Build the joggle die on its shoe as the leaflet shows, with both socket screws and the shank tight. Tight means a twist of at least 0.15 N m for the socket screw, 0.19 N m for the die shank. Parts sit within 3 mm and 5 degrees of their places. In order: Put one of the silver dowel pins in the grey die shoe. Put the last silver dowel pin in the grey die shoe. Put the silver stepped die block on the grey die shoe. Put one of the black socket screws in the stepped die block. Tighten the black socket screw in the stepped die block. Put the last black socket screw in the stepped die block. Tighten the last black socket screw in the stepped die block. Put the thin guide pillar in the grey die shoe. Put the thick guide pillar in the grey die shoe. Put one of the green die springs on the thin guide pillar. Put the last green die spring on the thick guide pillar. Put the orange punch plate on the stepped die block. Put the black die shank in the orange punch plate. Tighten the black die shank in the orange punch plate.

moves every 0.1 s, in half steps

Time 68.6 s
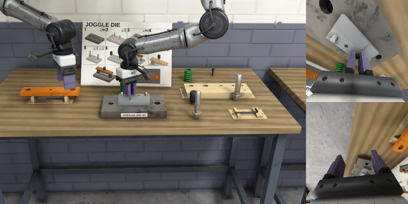C526 R424617525499600501452499588070e358539560 L477642562499600501414500448012e553567549

L500500497500608500500e487492445
L500500497500610500500e495496484
L500498497498610501500e500500500
L500498497498608501500e499500498
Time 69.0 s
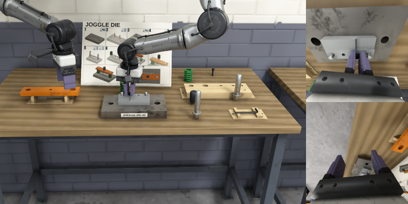C526 R424617525499600501452499588070e358539560 L477642562500600501404500527012e551566543

L500500497500608500500e500500500
L500498497500608500500e500500500
L500498497500608500500e499500496
L499498498500608500500e488494471
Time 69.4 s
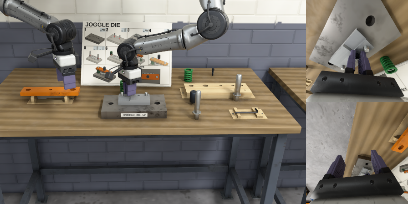C526 R424616525499600501452499588070e358539560 L477642562500600501453500588012e551566542

L499498498500608500500e474486442
L499498498500608500500e464480425
L499498498500596500515e463480430
L499498498500556500506
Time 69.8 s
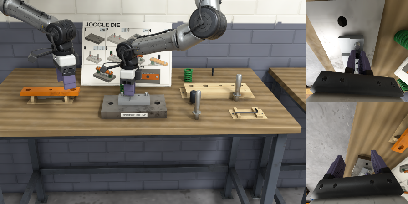C526 R424616525499600501452499588070e358539560 L477642561501600500523500597012e544563529

hold
hold
hold
hold
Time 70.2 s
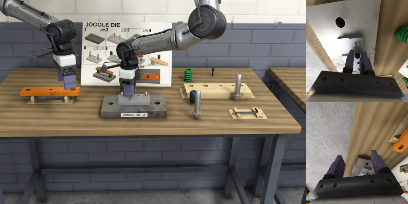C526 R424616525499600501452499588070e358539560 L477642561501600500525500597018e543562527

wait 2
L500500500
hold
L500494500500466500500
L500486500500418500500
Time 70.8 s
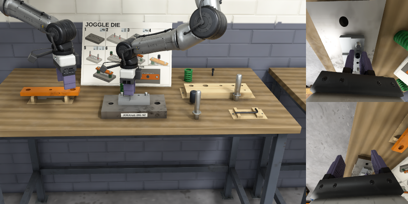C526 R424616525499600501452499588070e358539560 L477641561501600500508500600018e544563528

L502486503500390500500
L503494500500382500500
L500500500498382501500
L499502498498382501500
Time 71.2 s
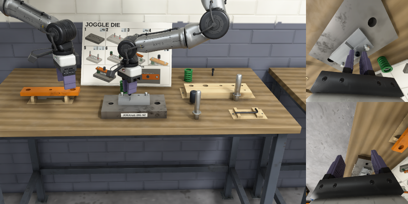C526 R424616525499600501452499588070e358539560 L477640561500600501429499571018e553567546

L500500500500382500500
L502500499499382498500
L500500500499382498500
L498500501500382500500
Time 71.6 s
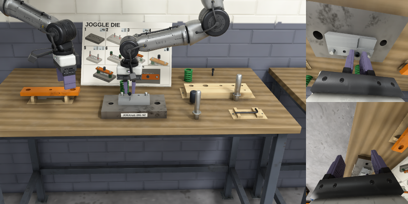C526 R424616525499600501452499588070e358539560 L477640561500600501400500491018e555568565

L498500501498382501500
L498500501497382500500
L500500503499384498500
L498500501500384500500
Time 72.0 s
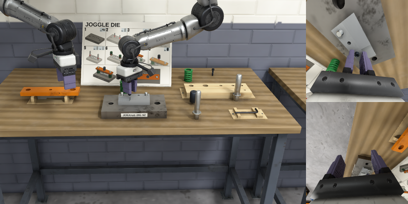C526 R424616525499600501452499588070e358539560 L477640561500600500443500418018e552567583

L499500498500382500500
L499500498500382500500
L498500501499384498500
L498500501499384498500
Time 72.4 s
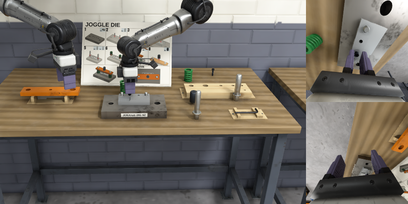C526 R424616525499600501452499588070e358539560 L477640561500600500526500403018e543564599

L497500500498382501500
L500500500498382501500
L500498500499384498500
L500500500499384498500
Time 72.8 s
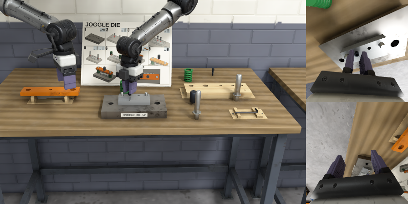C526 R424616525499600501452499588070e358539560 L477640561500600499591500458018e530558613

L499506498500382500500
L500512500500384500500
L498512501500418500500
L498506501500464500482
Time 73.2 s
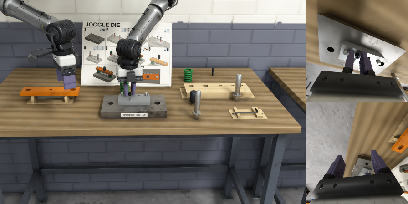C526 R424616525499600501452499588070e358539560 L477642561500600500597500526018e514552620

hold
hold
hold
hold
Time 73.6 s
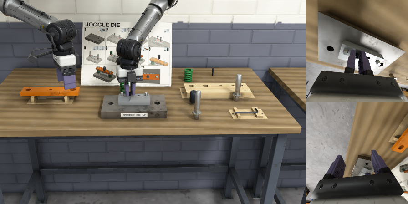C526 R424616525499600501452499588070e358539560 L477642561500600500596500527012e513551620

L500500500
hold
hold
L500500500500544500500e538518487
L500500500500590500500e570532473
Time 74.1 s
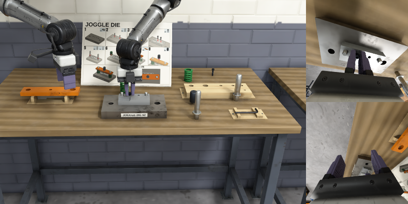C526 R424617525499600501452499588070e358539560 L477642561500600500600500505012e516553619

L499500498500608500500e578534464
L499500498500608500500e573532458
L499500498500610500500
L500500500500610500500
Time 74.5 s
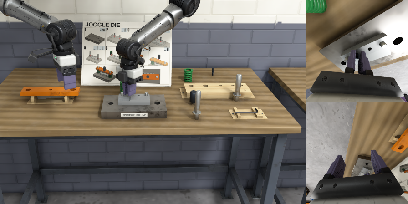C526 R424616525499600501452499588070e358539560 L477642561500600500573500432012e532560610

L502498499498610501500
L500498497498610501500
L500498497500610500500
L500498497499610498500
